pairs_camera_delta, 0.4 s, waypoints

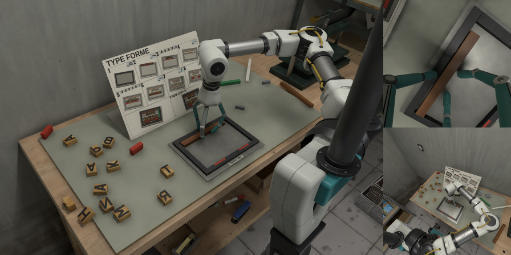R 51 14 1199, -7 75 66, 69 51 -51, 46, tips 0 -29 199, 25 15 199, -26 14 199. Base. Camera 854, 5 -74 -67

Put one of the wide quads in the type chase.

position x=+8 y=-43 z=-21 rotation rx=+0.2 ry=+4.5 rz=+3.6 grip=+7 thumb thumb_x=+0 thumb_y=-4 thumb_z=+0 index index_x=+4 index_y=+2 index_z=+0 middle middle_x=-3 middle_y=+2 middle_z=+0
